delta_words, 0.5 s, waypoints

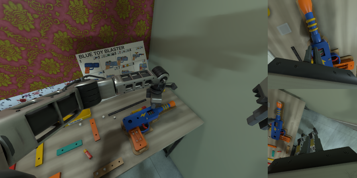R 322 259 138, 0 100 0, 89 0 -46, 15. L 106 488 361, 0 100 0, -9 0 -100, 8. Base. Head 12 45. Camera 546, 0 71 71, 100 0 0

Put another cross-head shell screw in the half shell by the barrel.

R right 0 L down 3 cw 1 close 2 B500500500
